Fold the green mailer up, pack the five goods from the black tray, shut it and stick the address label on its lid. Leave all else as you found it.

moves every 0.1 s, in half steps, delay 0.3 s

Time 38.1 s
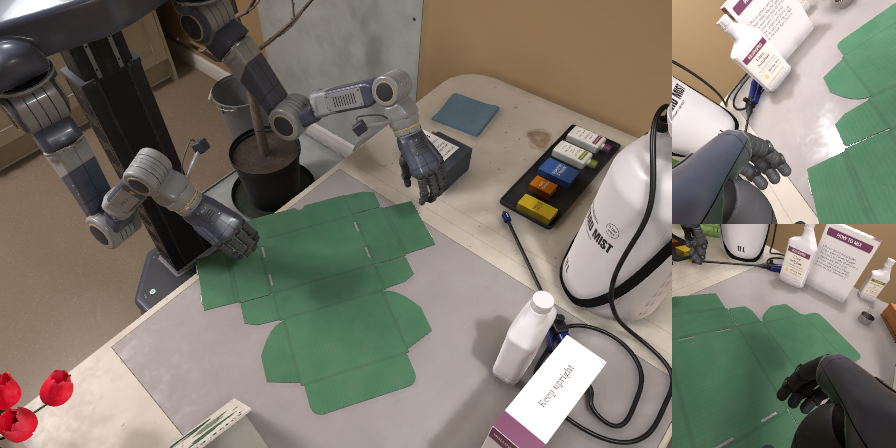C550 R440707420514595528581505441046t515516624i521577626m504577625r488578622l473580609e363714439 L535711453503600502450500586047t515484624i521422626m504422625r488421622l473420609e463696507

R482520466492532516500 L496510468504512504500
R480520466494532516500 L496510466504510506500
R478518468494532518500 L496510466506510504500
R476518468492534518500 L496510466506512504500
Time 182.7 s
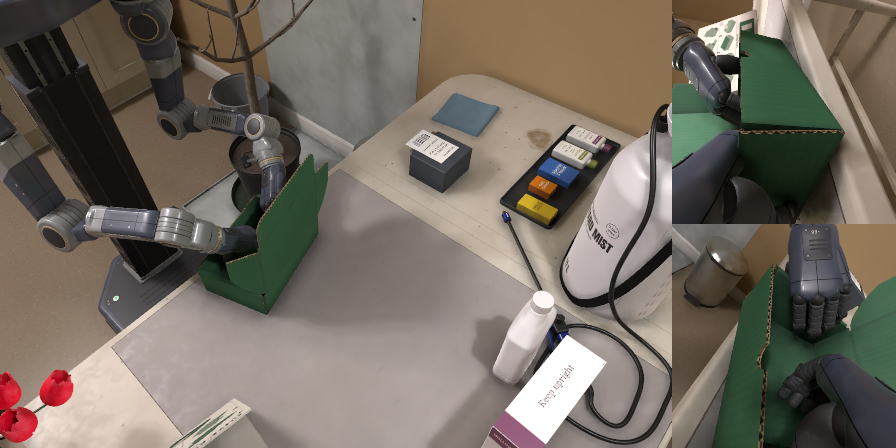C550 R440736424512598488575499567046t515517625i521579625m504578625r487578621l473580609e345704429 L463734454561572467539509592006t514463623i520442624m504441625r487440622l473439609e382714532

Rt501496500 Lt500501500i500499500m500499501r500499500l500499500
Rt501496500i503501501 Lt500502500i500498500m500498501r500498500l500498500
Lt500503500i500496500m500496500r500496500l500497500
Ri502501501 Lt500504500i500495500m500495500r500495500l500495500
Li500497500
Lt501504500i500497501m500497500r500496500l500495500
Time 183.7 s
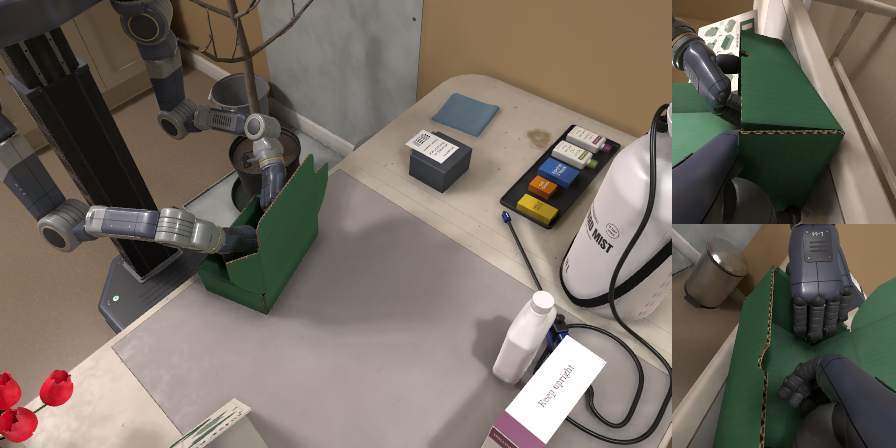C550 R440736425513599488574498567049t514515624i521579625m504578625r487578621l473580609e345704429 L463734454560573467539509592018t514469624i521436625m504435625r487433622l473432610e382714532

L498474502506506504500
L492446504508506510500
Rt501502500 L482430510512504518500
Rt501503501 L480424512514498524500e576492510
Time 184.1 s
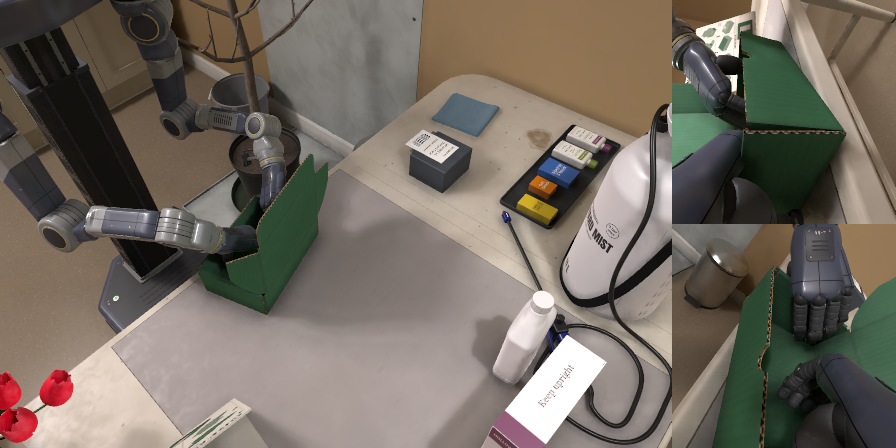C550 R440736425513599489574498567050t515513624i521578625m504578625r487578621l473580609e345704429 L463733454558575469540508591023t515473625i521434625m504434625r487433622l473431610e383714532

Ri501501502 L484428516512492526500e578488510
L494448520502482526500
Rt501503500i501501501 L500472522492474522500
Rt501503500 L506486522488470518500
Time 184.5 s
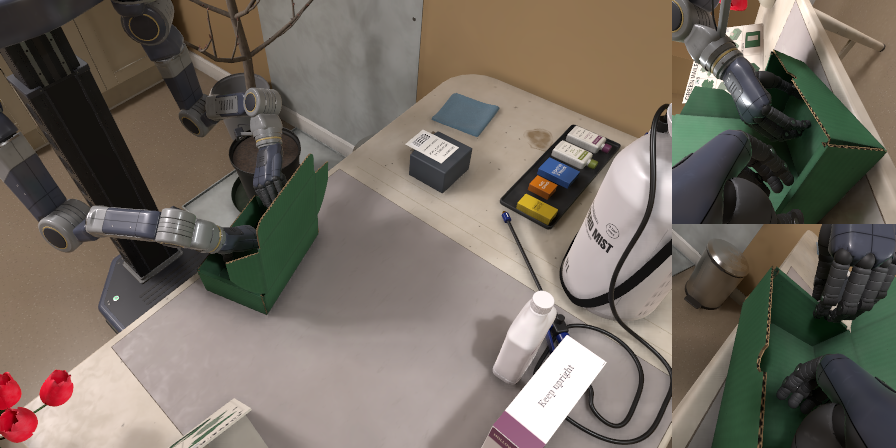C550 R440736425512599489574498567049t515514624i522578625m504578625r487578621l473580609e345704429 L459718457546585475539505592023t515473625i521434625m504434625r487433622l473430610e396713533

L508490522488468516500
L508490520488468516500
Rt500502499 L508490520488468514500
L510490522488468514500
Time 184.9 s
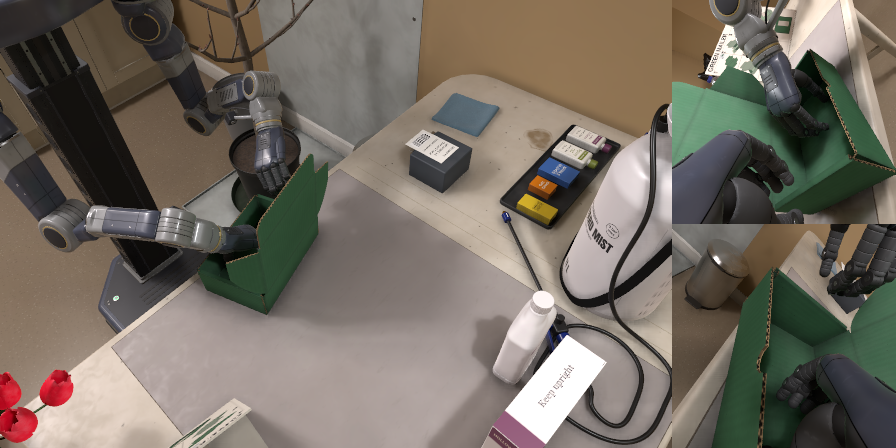C550 R440736425512599489574498567047t516516625i521577626m504578625r487578621l473580609e345704429 L459713462536591478519515597023t515473625i521434625m504434625r487433622l473430610e399713534

Ri501502500 L510488522488468516500
Rt499499500 L510486522488468516500
L510486524488468516500
L510488522488468514500
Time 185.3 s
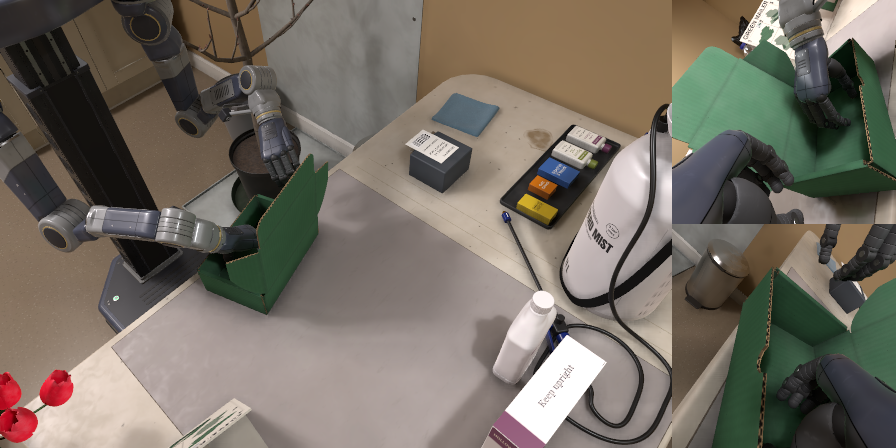C550 R440736425513599489574498567045t516518624i521577626m504578625r487578621l473580609e345704429 L461710467531593478492525596023t515473625i521434625m504434625r487433622l473430610e393714533

Rt499497500 L510490520488468514500
L512490520488468514500
Rt499497501 L516490518486468514500
Ri502502501 L522492514486468514500
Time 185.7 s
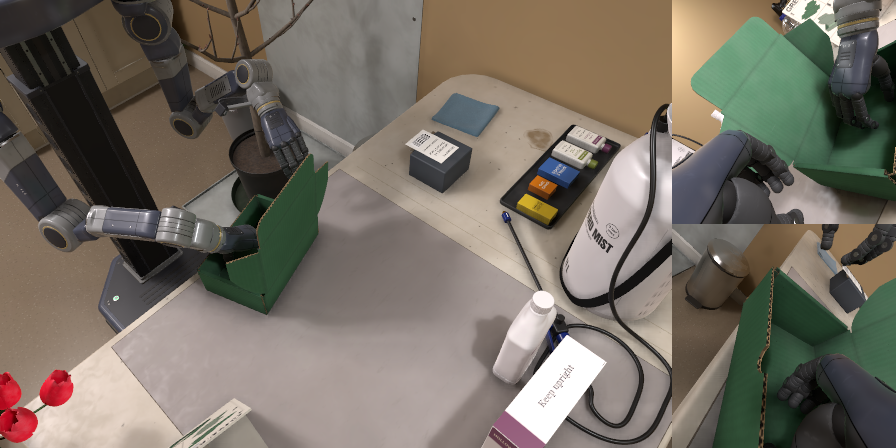C550 R440736425512599489574499567045t515518624i521577625m504578625r487578621l473580609e345704429 L463707472525594476466532589023t515473625i521434625m504434625r487433622l473430610e389714532

Rt500498501 L528494508486468512500
L544496496484468508500
Rt500497500 L560500484484468504500
L570504476482468502500
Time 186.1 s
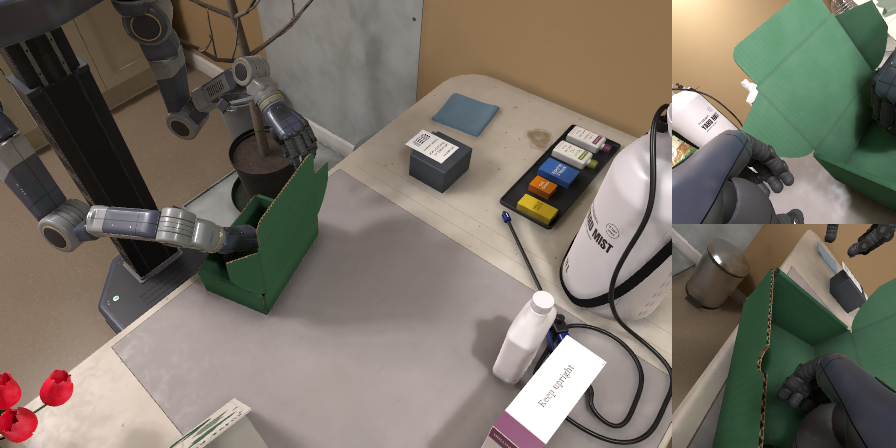C550 R440736425512599488574499567046t515517624i521578625m504578625r487578621l473580609e345704429 L467705475521594472442535573023t515473625i521434625m504434625r487433622l473430610e387714532

L572504470482468500500
Rt500497500i502503501 L558504460482472500500
L536502450480480500500
L502502448482492502500
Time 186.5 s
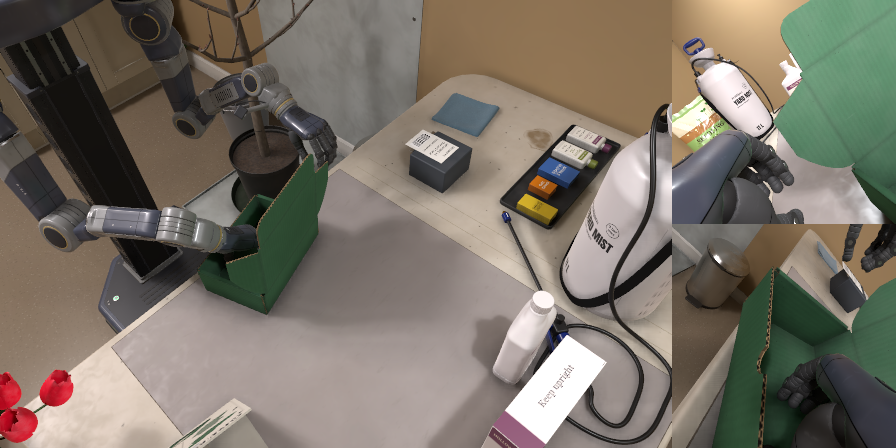C550 R440736425512599488574499567046t515516624i521577625m504578625r487578621l473580609e345704429 L481705471525590465425541552023t515473625i521434625m504434625r487433622l473430610e391714532

L472504456486502504500
L450504484492504504500
Ri502504501 L436502510
L428504504i501500500
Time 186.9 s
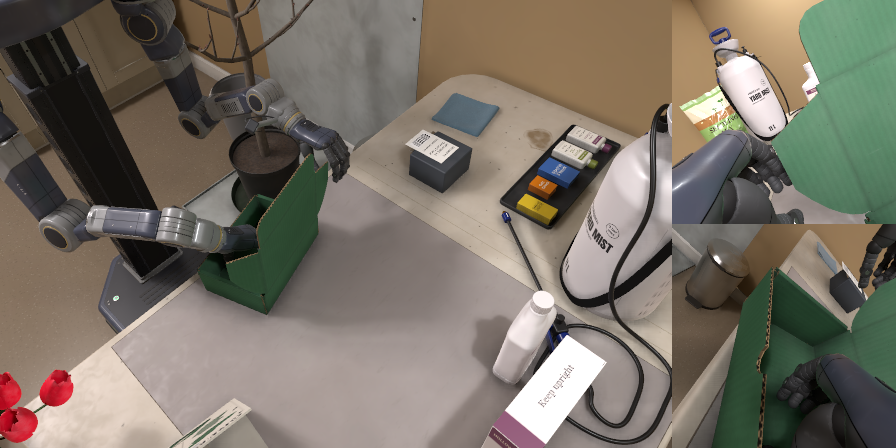C550 R440736425512599489574499567046t515516624i521577625m504578625r487578621l473580609e345704429 L486705461528586456419545537023t515473625i521434625m504434625r487433622l473430610e396713531

L428504488
Ri502505501 L440498466i502500500
Ri502505501 L456492448
Ri502505501 L474492442
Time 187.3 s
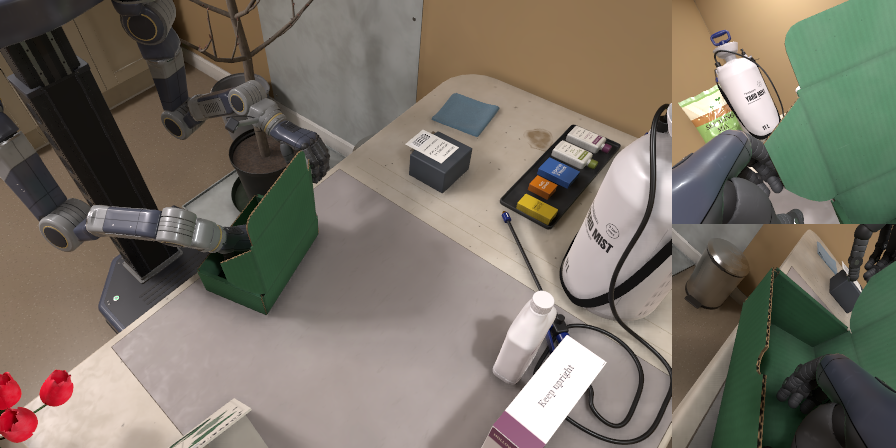C550 R440736425512599488574499567047t515515624i521577625m504578625r487578621l473580609e345704429 L473706462526584453418545536024t515473625i520433625m504434625r487433622l473430610e384714532

L486496450
L496500494
L504504540
L508506564
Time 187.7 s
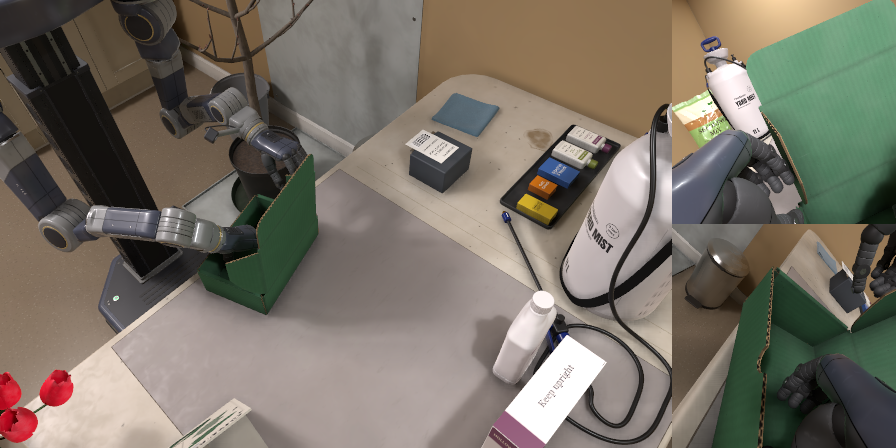C550 R440736425512599489574499567047t515515624i521577625m504578625r487578621l473580609e345704429 L465705451526585454419545537024t515473625i521434625m504434625r487433622l473430610e383714532

Rt500498501 L504506568i500500501
Ri502505501 L486502566
L468498558i499500500e424484488
L474498536e448488488
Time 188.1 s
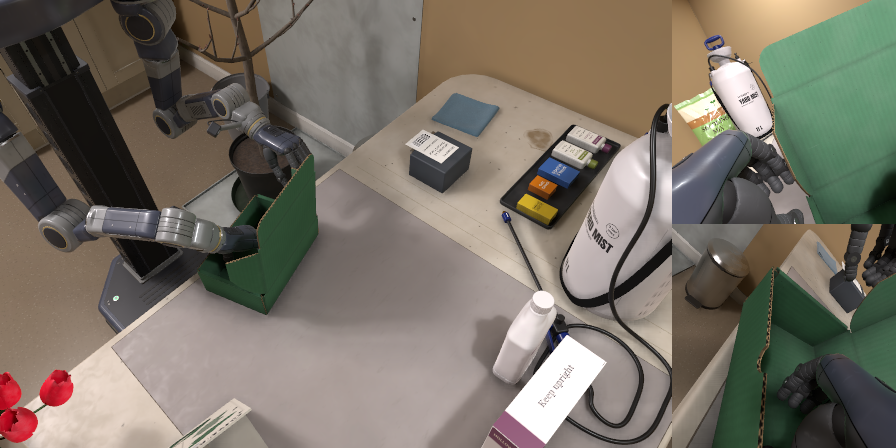C550 R440736425512599489574499567047t515516624i521578625m504578625r487578621l473580609e345704429 L466705460526585454419545537024t515473625i522433625m504434625r487433622l473430610e378714532

hold
hold
Rt501497500
hold
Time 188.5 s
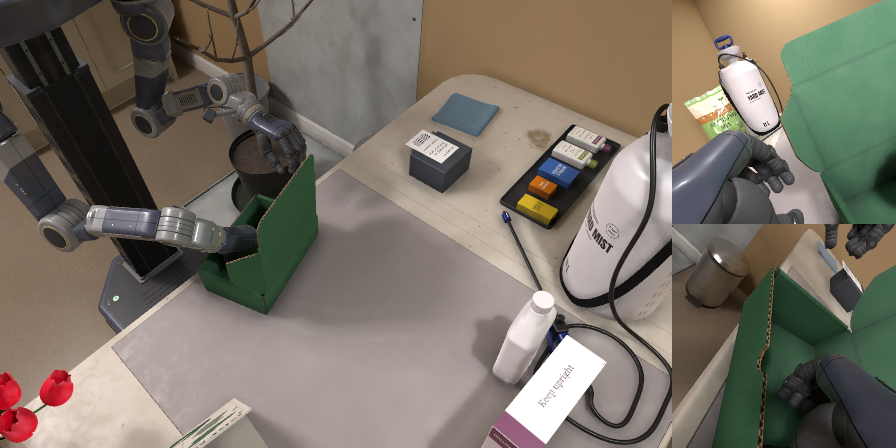C550 R440736425512599488574499567046t515516625i521578625m504578625r487578621l473580609e345704429 L461705470526585454419545537024t515473625i521433626m504434625r487433622l473430610e365711531

Rt501497499
hold
L502502500
Rt500499500
hold
